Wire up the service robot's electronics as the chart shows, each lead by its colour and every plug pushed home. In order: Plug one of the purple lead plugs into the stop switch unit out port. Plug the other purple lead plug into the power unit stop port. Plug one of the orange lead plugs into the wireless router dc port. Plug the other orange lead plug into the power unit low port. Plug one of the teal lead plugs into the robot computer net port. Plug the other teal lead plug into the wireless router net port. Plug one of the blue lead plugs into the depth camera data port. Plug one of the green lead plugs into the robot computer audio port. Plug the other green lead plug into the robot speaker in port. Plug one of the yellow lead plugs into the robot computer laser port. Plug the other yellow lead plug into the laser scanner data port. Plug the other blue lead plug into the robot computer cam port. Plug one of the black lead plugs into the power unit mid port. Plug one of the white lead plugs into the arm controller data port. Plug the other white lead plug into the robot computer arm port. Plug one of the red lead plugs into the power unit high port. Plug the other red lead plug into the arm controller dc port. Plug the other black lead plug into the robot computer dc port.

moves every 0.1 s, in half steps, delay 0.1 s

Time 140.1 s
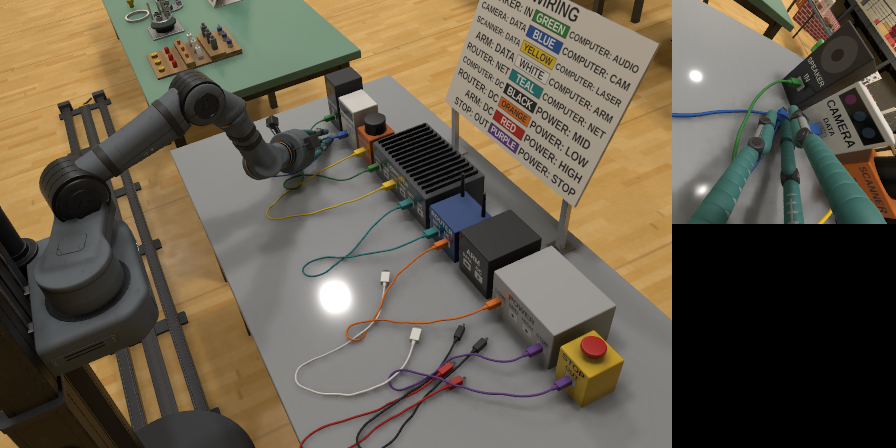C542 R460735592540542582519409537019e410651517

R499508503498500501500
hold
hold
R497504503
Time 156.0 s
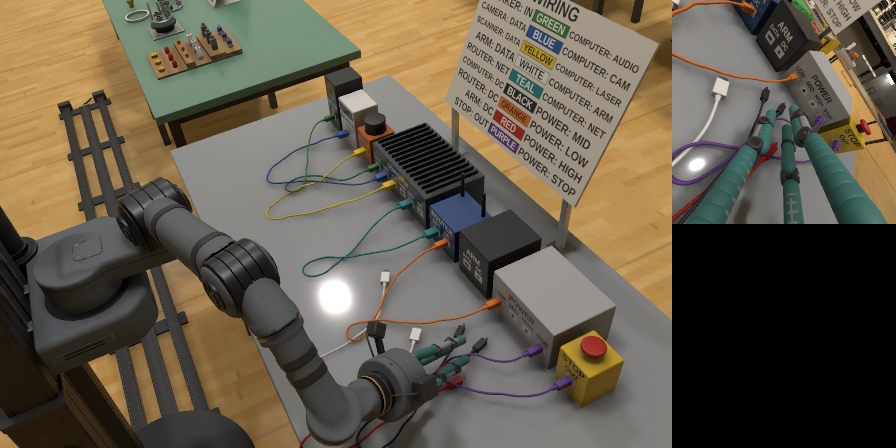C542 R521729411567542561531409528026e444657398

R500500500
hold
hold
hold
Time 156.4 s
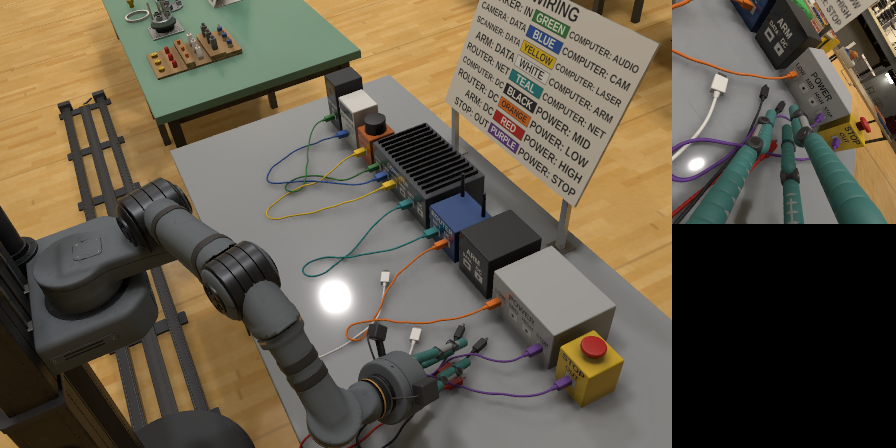C542 R521730411567542561531409528026e444657398

R512500513500502500500e503502516
R524500524500504500500e510504524
R534500535500504500500e513500534
R536504535500504500500e515504533
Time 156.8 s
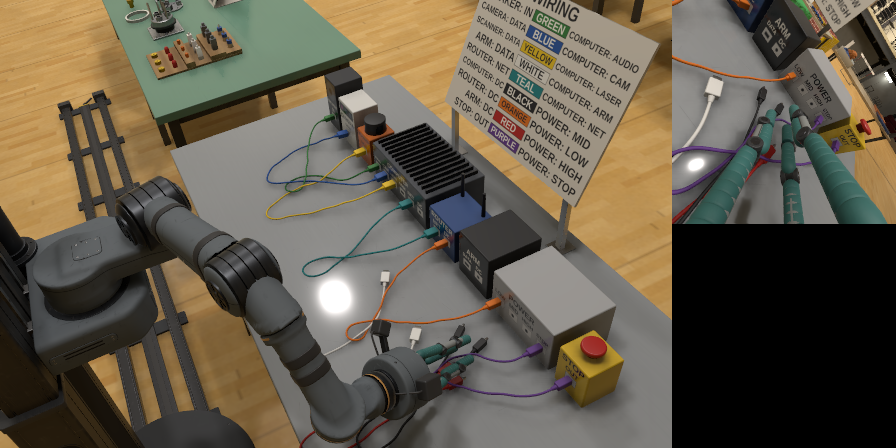C542 R524730414568542560532409528026e445657401

R528512529
R519520519500502500500
R509528508
R503526503
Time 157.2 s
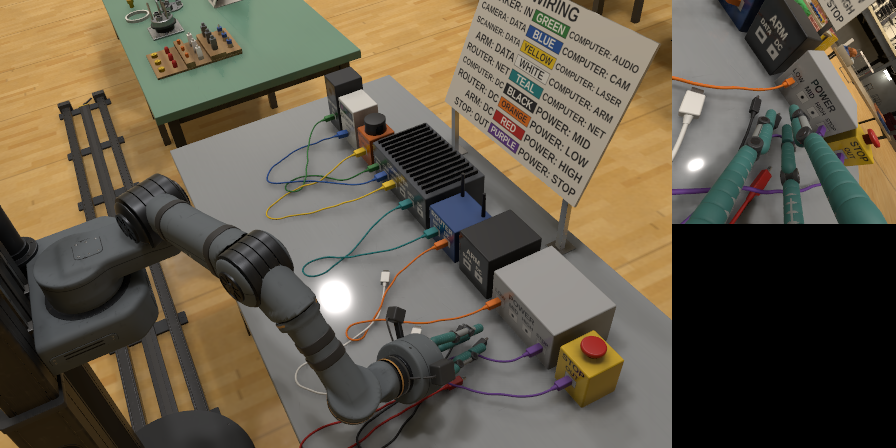C542 R530732420569542559532409527026e448660405

R500516500
R500506500500500500481
hold
R503500501
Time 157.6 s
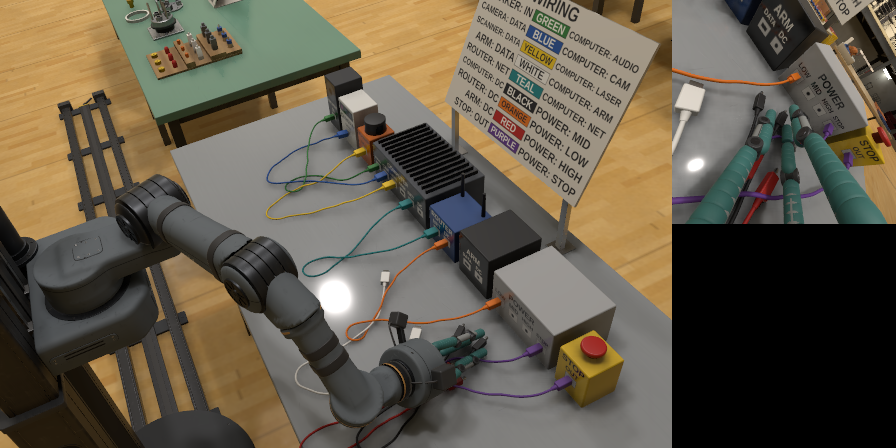C542 R530736420569542558532409527026e449663405

hold
R500500500
hold
hold
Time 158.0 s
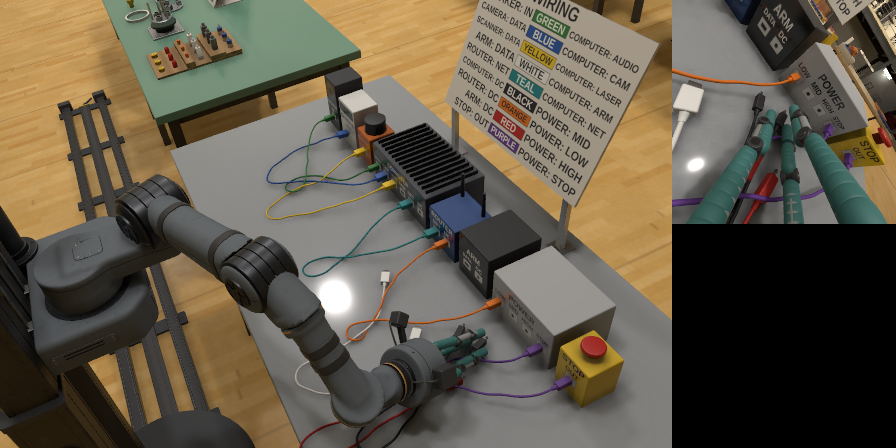C542 R530736420569542558532409527024e449663405

hold
hold
hold
hold
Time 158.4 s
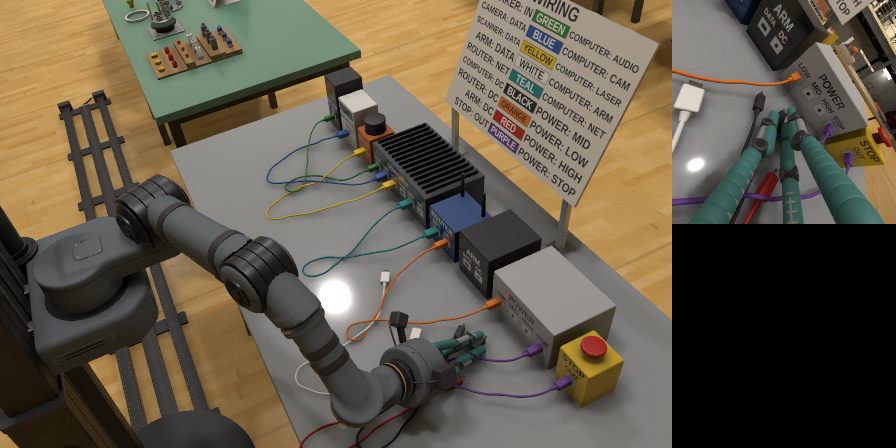C542 R530736420569542558532409527016e449663405

R500484500
R500468500500502500500
R500454500499510503500
R502448499497520505500
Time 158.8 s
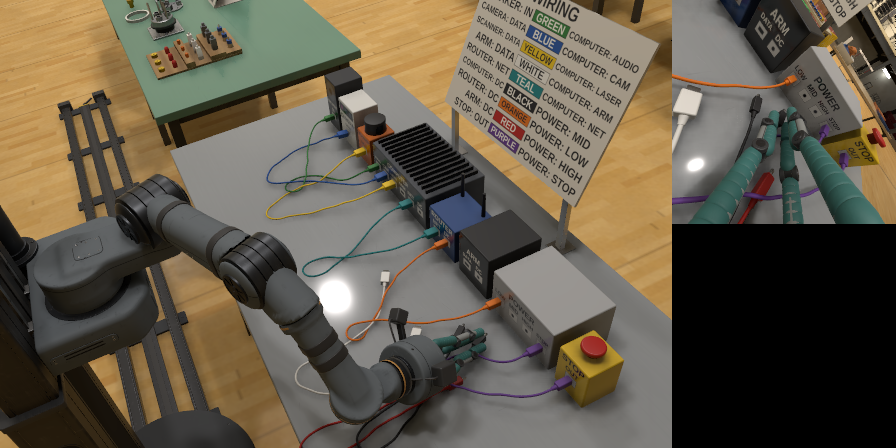C542 R530732420570542558532409527016e448660406

R506454505495524506500e473442555
R510470512495524506500
R514492517497522505500
R514512517497520505500
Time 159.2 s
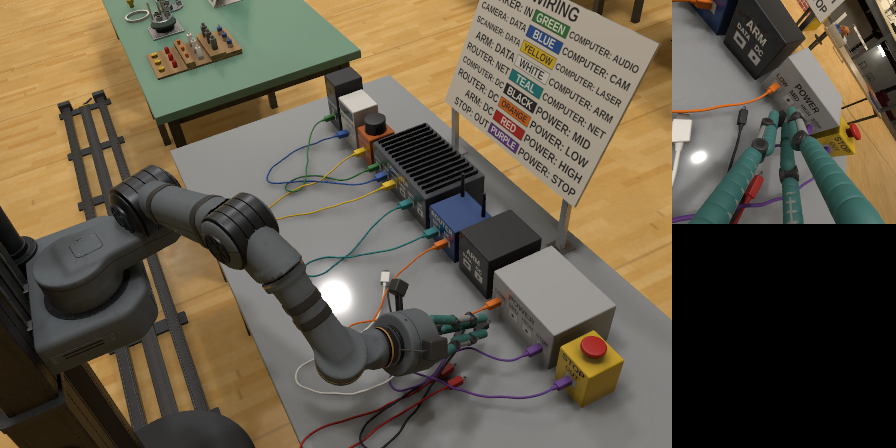C542 R531723421577546545540411523016e443648416

R513522515497516505500
R515522514499512503500
R516514510
R517504507500502500500
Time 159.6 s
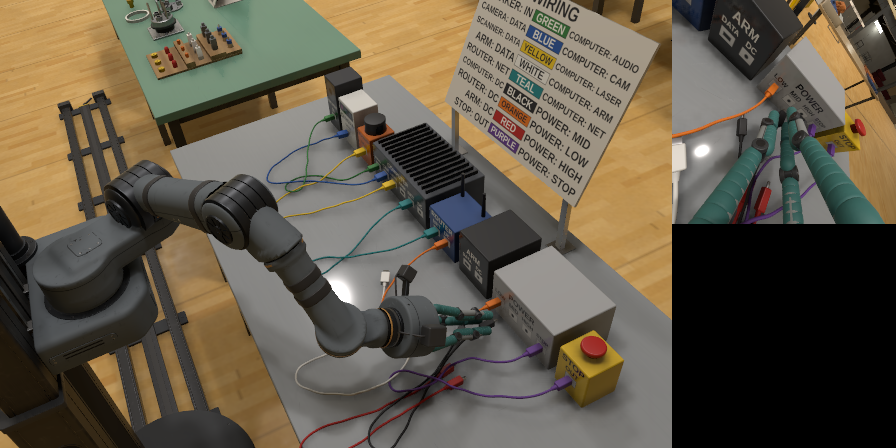C542 R534727424580549534545413519016e443647423

R512498505
hold
hold
R500500500
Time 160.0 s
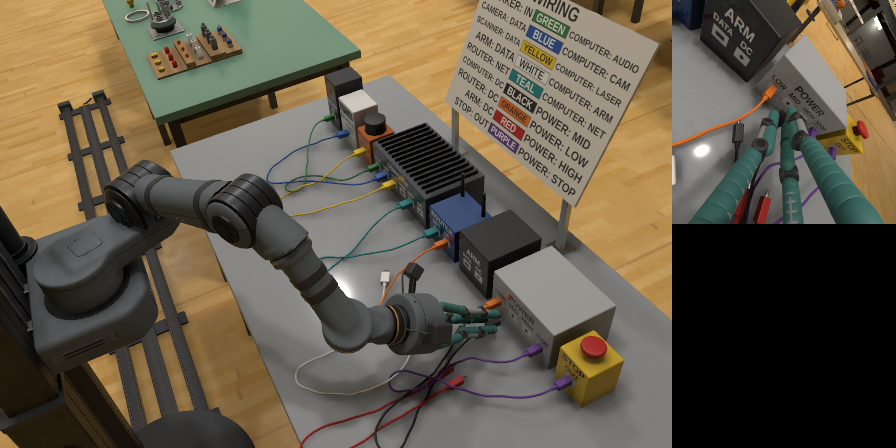C542 R537727425580549534545413519016e444648425

hold
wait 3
R509502503
R516504505499502498500
R519504507
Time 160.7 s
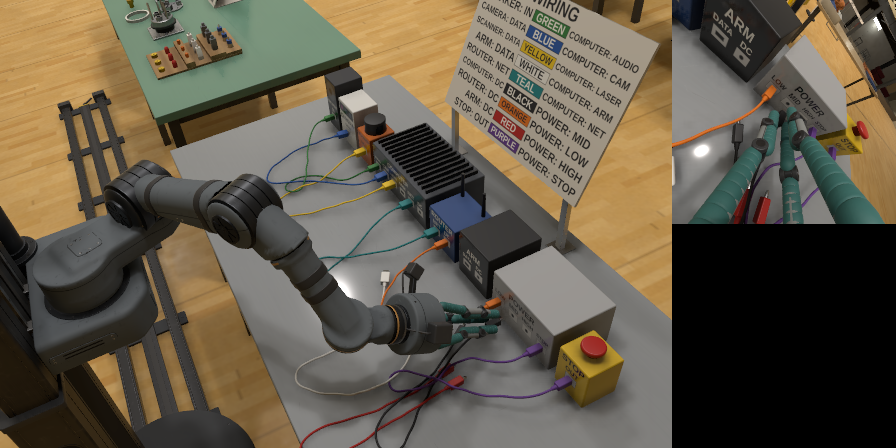C542 R538727426580549534545413519016e445648425

R517502507
R519498507
R517500507
R517500507
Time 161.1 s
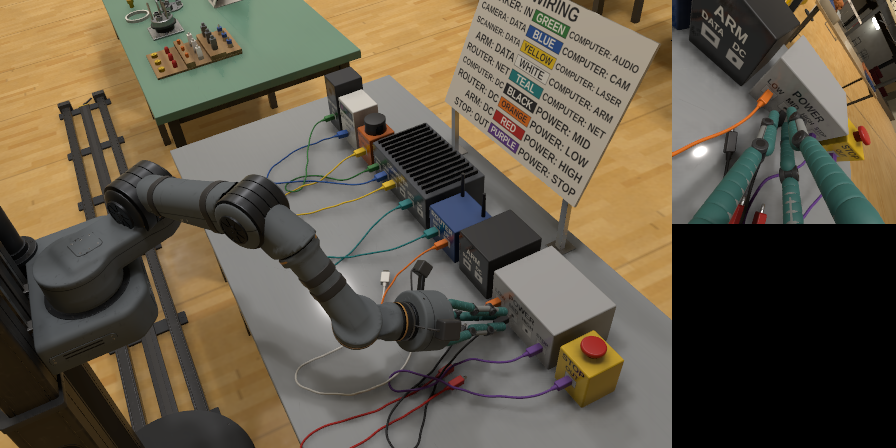C542 R542728427581548533545413519016e447650426

R519500509
R526500511
R529500514
hold
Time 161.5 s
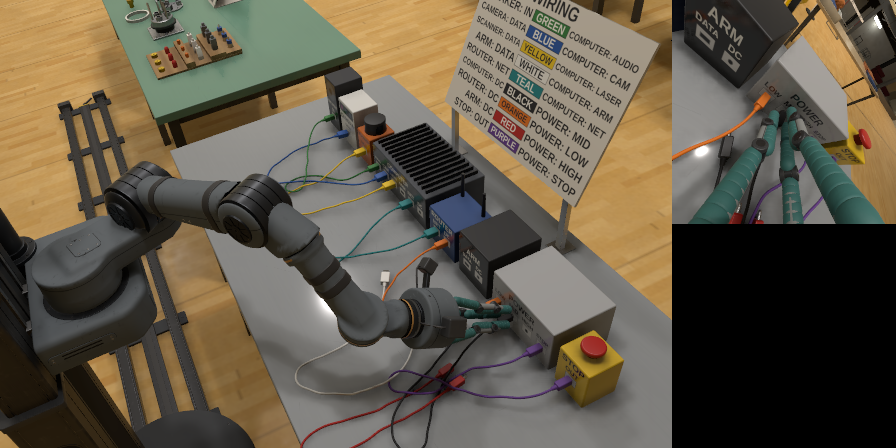C542 R544727428580549533546413519016e449650426

R517500507
R508500504
R497500499
R495500497
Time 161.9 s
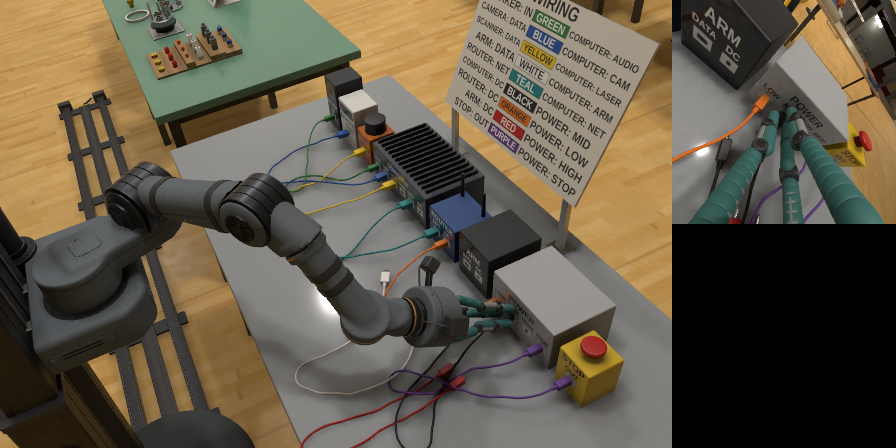C542 R544727428581549533546413519016e449650427

hold
hold
hold
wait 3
R495500497500500500510
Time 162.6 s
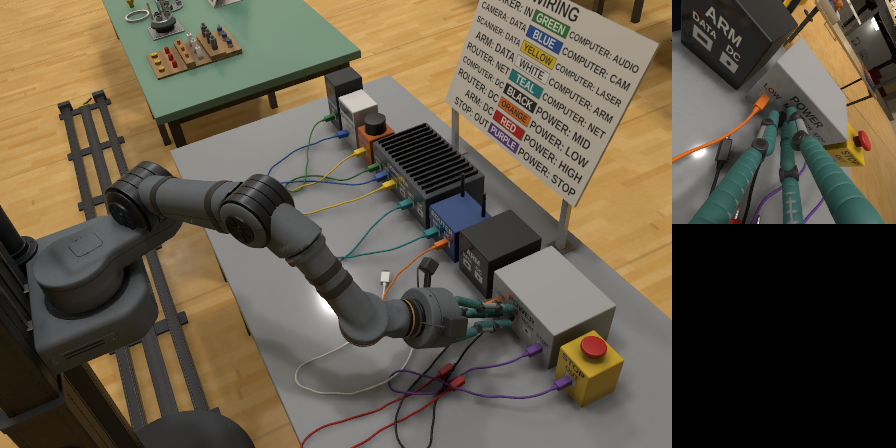C542 R544728428581548533544412519016e448650427

R495500497500500500509
hold
R500500500
R496494499
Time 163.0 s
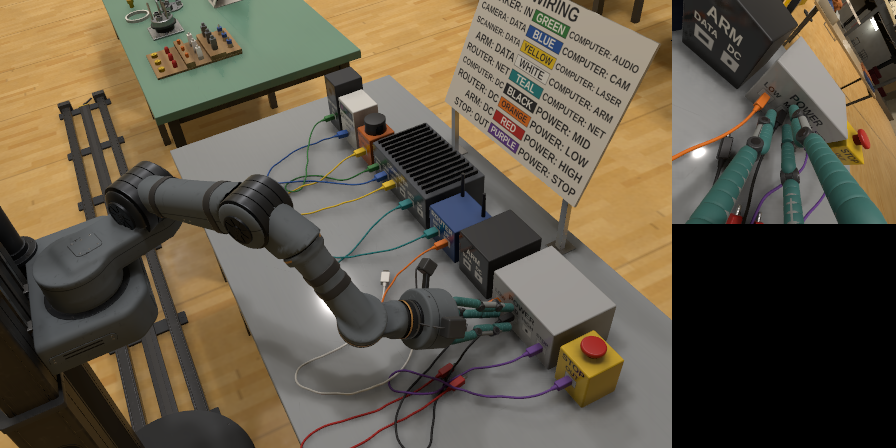C542 R543727428581548533544412519025e448650426

R483482493e482488502
R466476485500498500500e475478493
R448480483500494500500e474474479
R443486478500486500506e478480463
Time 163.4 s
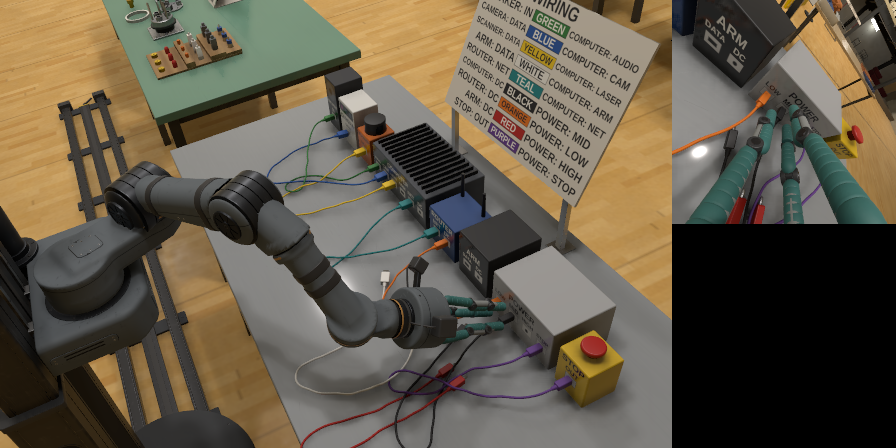C542 R538724426581548534544412519025e445648426

R441498479502474499500e485500446
R447500483504466499500
R449502485504464499500
R450502486504464499500
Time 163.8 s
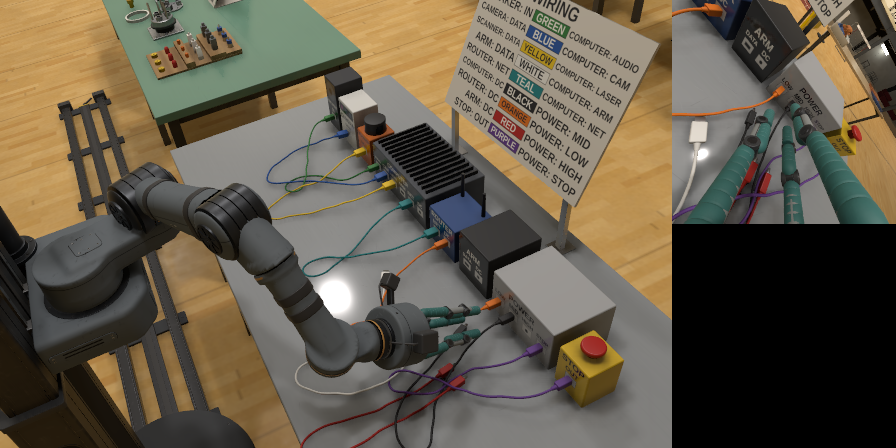C542 R526723422574547549539412526031e442646416

R452502488503464497500
R454502487503464497500
R454504487502464499500
R454508487502464499500
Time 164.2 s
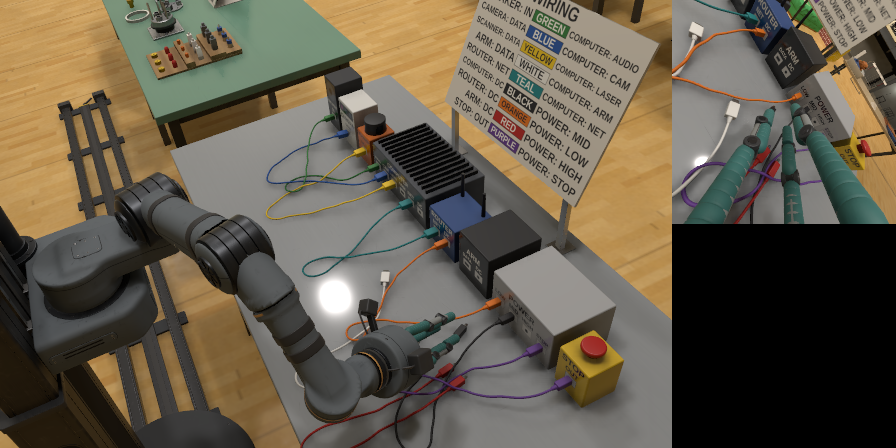C542 R516723419559545567530411534031e443649403

R452510488503466497500
R449516485503466497500
R447520483504468499500
R453522485502474499500
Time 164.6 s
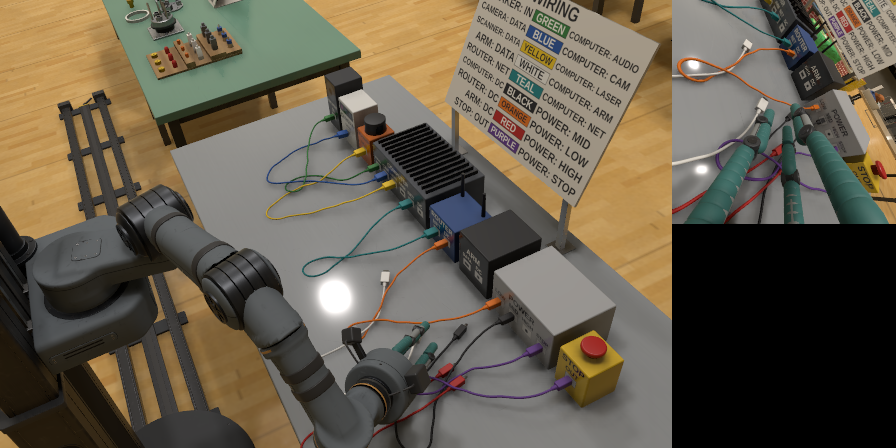C542 R505726416540543581519410539031e445655392

R463518489501486497500
R477512495499494498500
R489506497500498500500
hold
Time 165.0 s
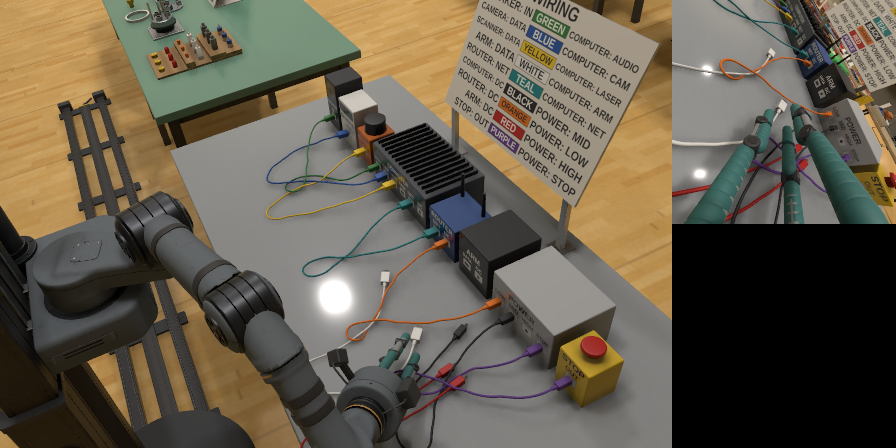C542 R498729414532542585515409540031e445660386

hold
hold
R507500517
R515500533
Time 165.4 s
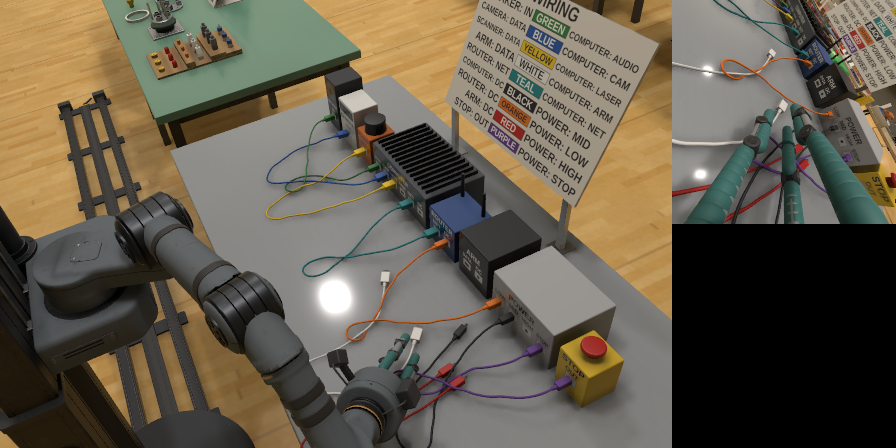C542 R498729414532542585515409540031e445660386

R519502547
R521504548
R517512541
R513522527
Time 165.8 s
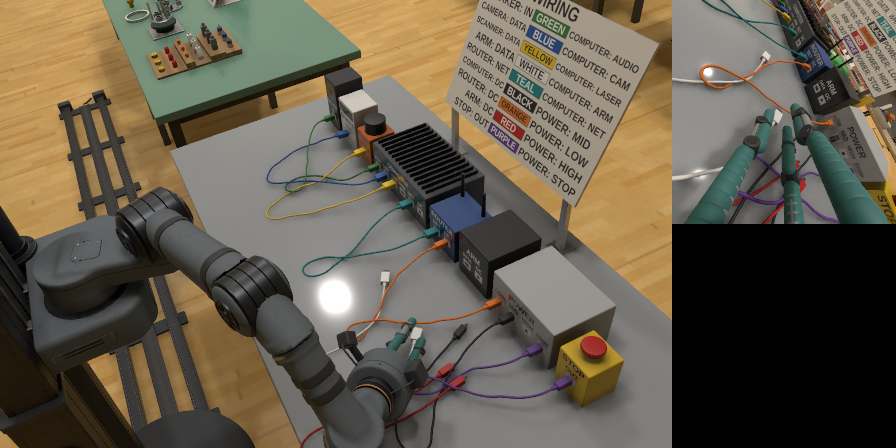C542 R502730424532542585515409540031e448659392

R507528515500502500500
R502526506
R500516500
R499506498500500500478
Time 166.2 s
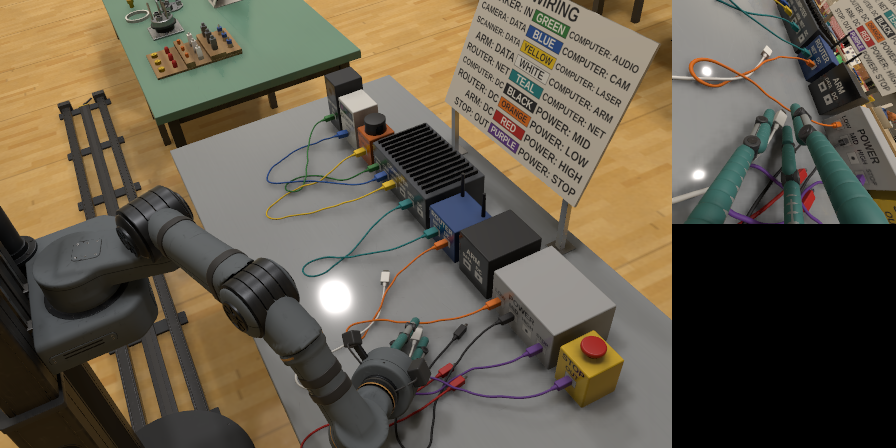C542 R503736427533542585515409539031e450663394

R502500499
hold
R501500502
hold
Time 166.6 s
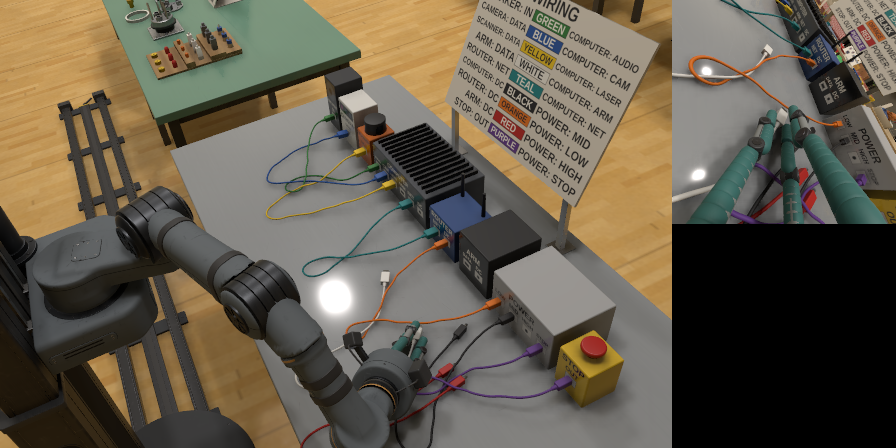C542 R504736427533542585515409539023e450663394

hold
hold
hold
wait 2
R499482496
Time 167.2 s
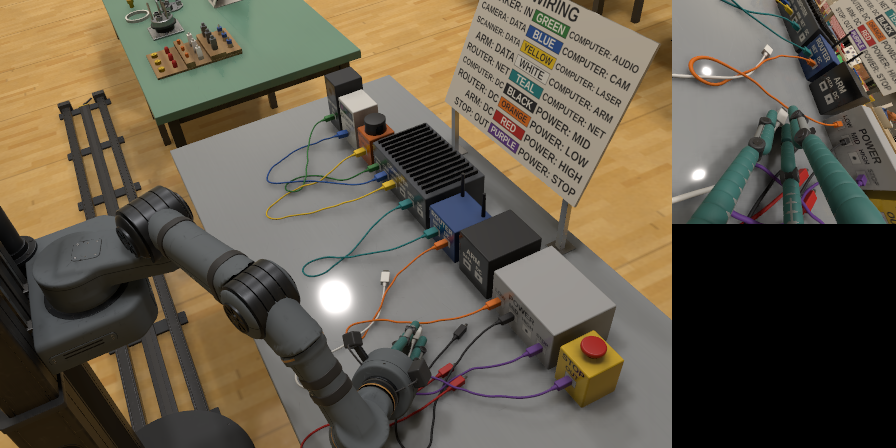C542 R504736427533542585515409539022e450663394

R498464492500502500500
R500458492500514500500
R503460497500526500500
R504466501500534500500e457448537
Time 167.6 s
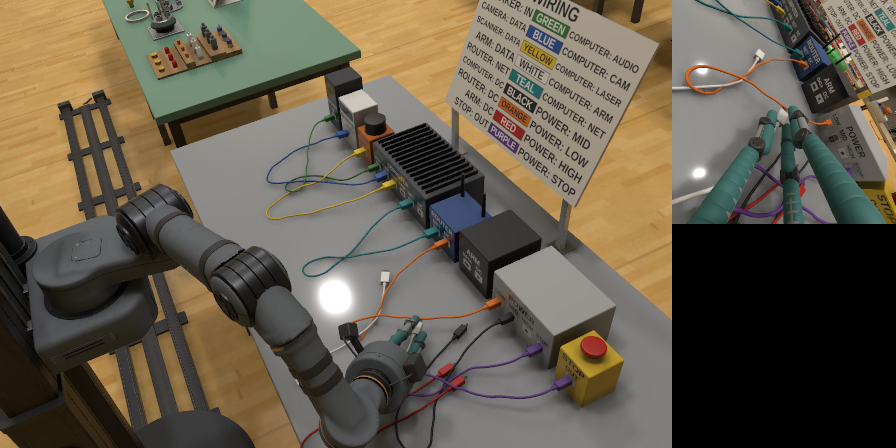C542 R504729425539542582518409538022e448657395

R505472503500536500500
R506476506500534500500
R509480510501534502500
R511488515501534502500
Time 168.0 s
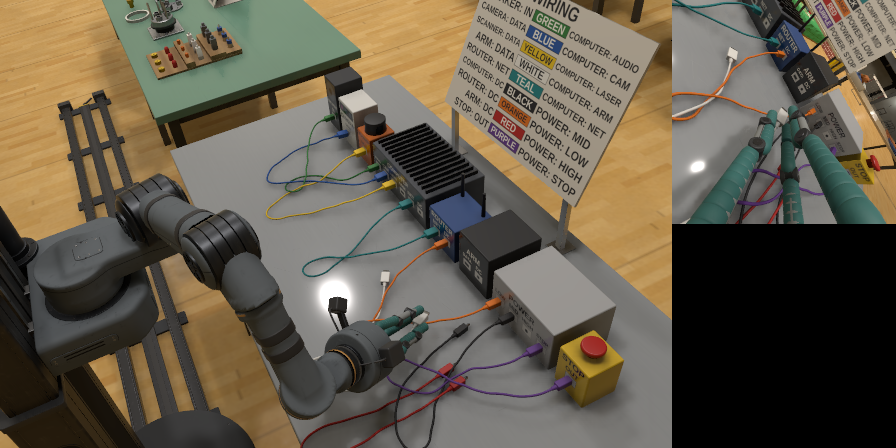C542 R505723426559543568527410533022e439646403

R510494520500536500500
R511498522500536500500
R511500522500534500500
R515502527498534501500
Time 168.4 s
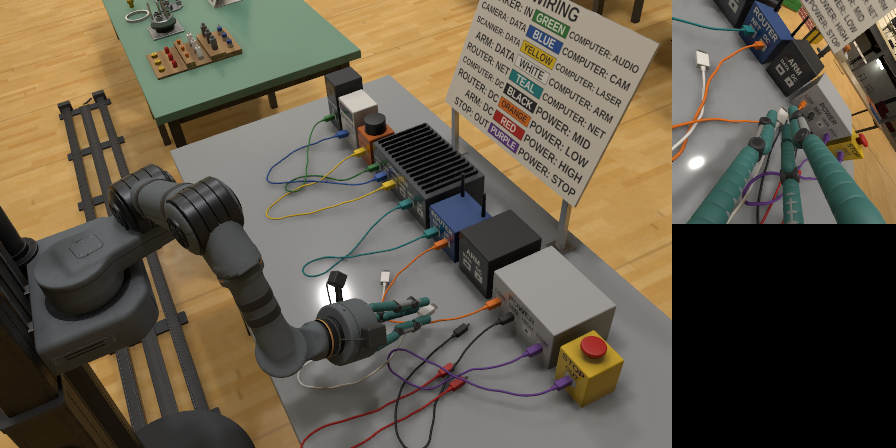C542 R507721431576542550535409524022e433639414

R516502539498532501500e484488576
R522500564500518500500
R529502585500506500500
R531512585
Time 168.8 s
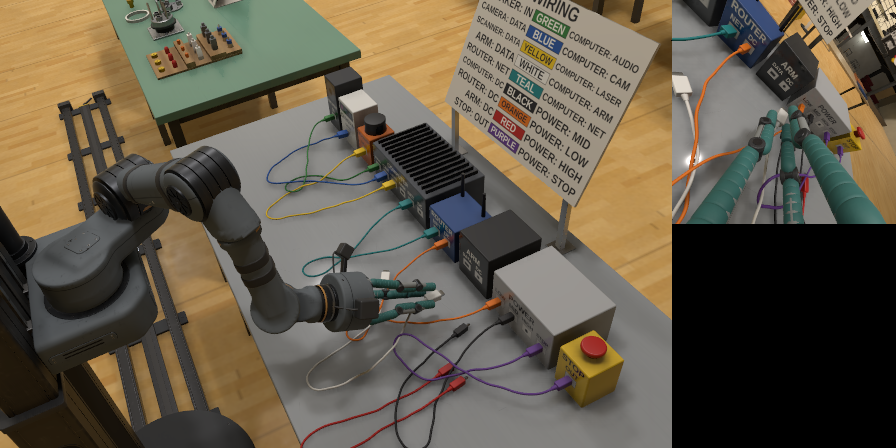C542 R511722441583542536539409518022e431637428

R528520575
R522524556500500500500
R518526538
R520518523
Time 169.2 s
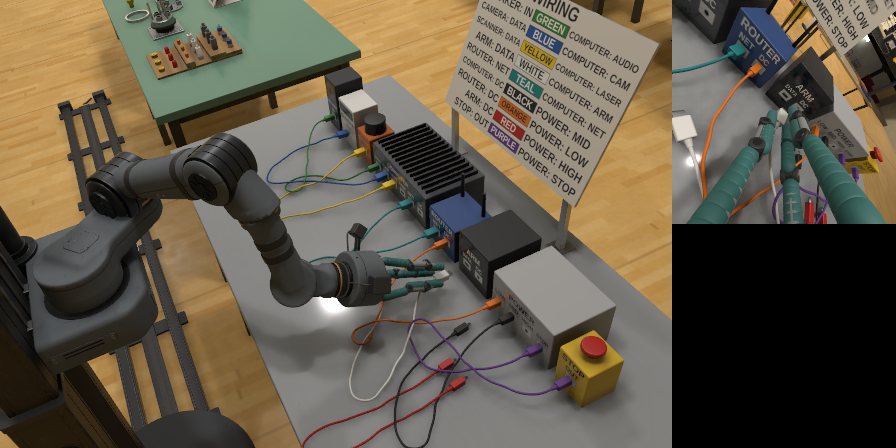C542 R517726456583543536539410518022e435640440

R521506514
R515500508
hold
hold
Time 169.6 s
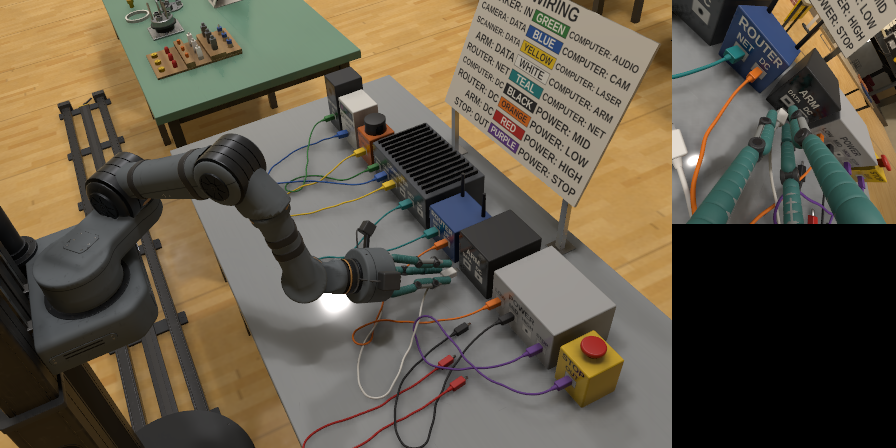C542 R521728459583543536539410518022e438642443

hold
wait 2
R506500505
R514498510502500499500
R518500511
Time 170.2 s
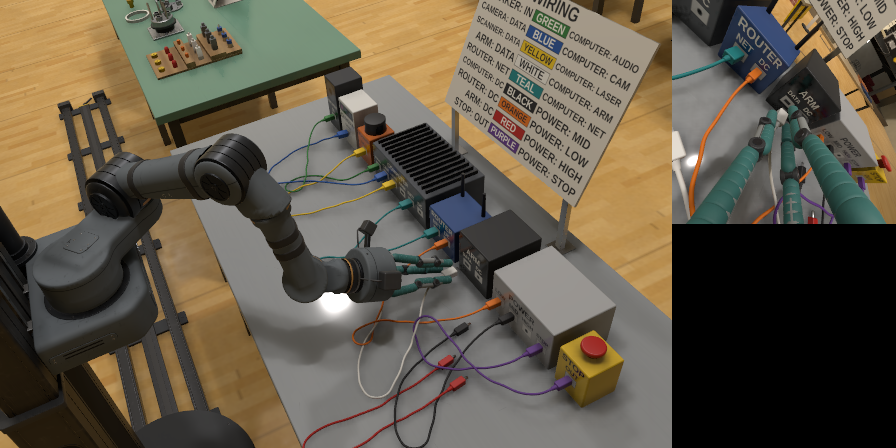C542 R521728459583543536539410518022e438642443

R519500509
R519498507
R517498507
R517500507
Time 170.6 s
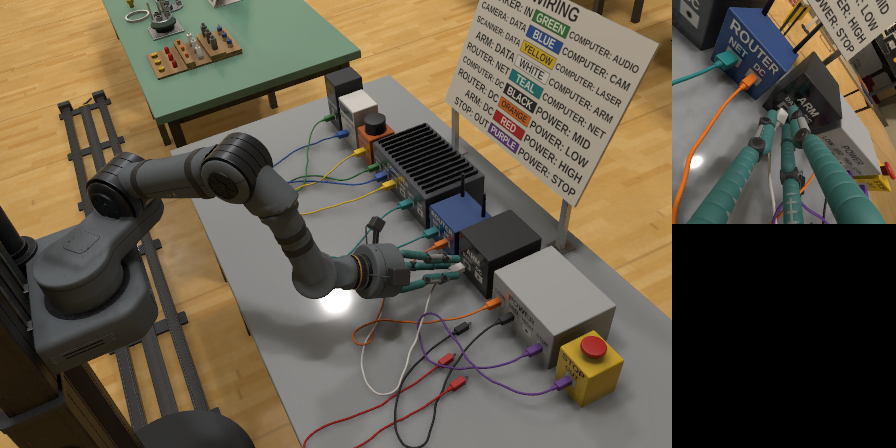C542 R525728461583542536539409517022e440643445

R522500510
R527500513
R529500514
R522500510
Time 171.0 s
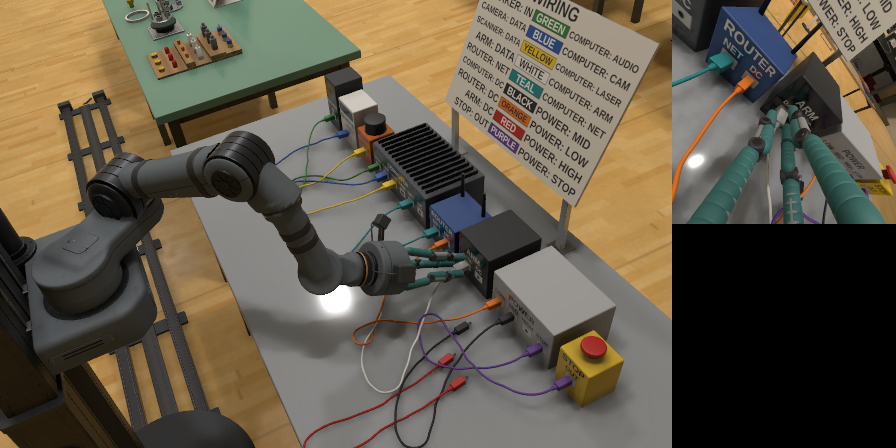C542 R527728462583544536540410517022e442643446

R519500509
R509500503
R498500501
R497500499e490506501
